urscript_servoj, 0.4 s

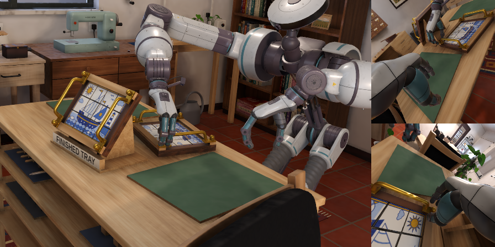R joints -33 141 62 97 107 -34 -9, 819 -54 66, 9 1 -100, 51 86 5, 33, tips 21 30 153, 30 83 155, 5 84 155. L joints 146 71 -104 118 96 -54 3, 678 257 121, 0 0 -100, -71 70 0, 66, tips 21 -15 153, 30 -101 155, 5 -101 154. Torso joints 282. Base. Camera 1997 1104 693, -70 -63 -32, -69 72 8
servoj([-0.5774, 2.4671, 1.0877, 1.6991, 1.8590, -0.5938, -0.1554]) # right
rq_move(185) # right
set_thumb([0.021, 0.030, 0.153]) # right
set_index([0.030, 0.083, 0.155]) # right
set_middle([0.005, 0.084, 0.155]) # right
servoj([2.5497, 1.2314, -1.8114, 2.0605, 1.6812, -0.9484, 0.0520]) # left
rq_move(114) # left
set_thumb([0.021, -0.015, 0.153]) # left
set_index([0.030, -0.101, 0.155]) # left
set_middle([0.005, -0.101, 0.154]) # left
set_torso([0.282])
set_base([0.000, 0.000, 0.0000])

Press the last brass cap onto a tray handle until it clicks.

servoj([-0.5752, 2.4646, 1.0890, 1.7002, 1.8614, -0.5969, -0.1574]) # right
rq_move(175) # right
set_thumb([0.021, 0.028, 0.153]) # right
set_index([0.029, 0.088, 0.154]) # right
set_middle([0.006, 0.088, 0.155]) # right
set_middle([0.006, -0.100, 0.154]) # left
